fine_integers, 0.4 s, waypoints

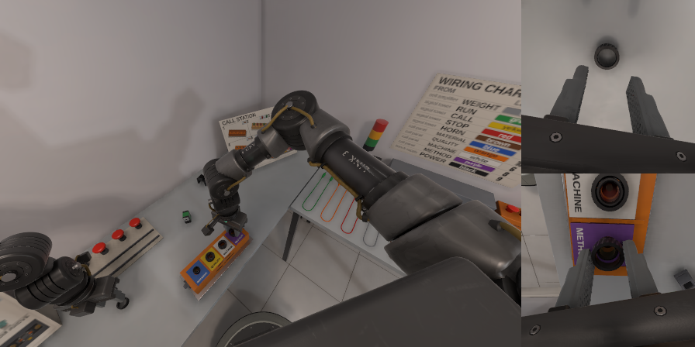R 457 -16 840, 0 0 -100, 67 74 0, 30. L 355 368 821, 0 0 -100, -4 -100 0, 40. Base. Camera 128 -23 1457, 67 -21 -71, -29 -96 0
45736,-1552,83966,11265,29314,31,3043,35498,36822,82121,31403,-581,64,4026,0,0,0

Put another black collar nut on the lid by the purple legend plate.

45753,-1664,83720,11285,29305,25,0,35508,36824,82111,31404,-580,61,4026,1,1,4
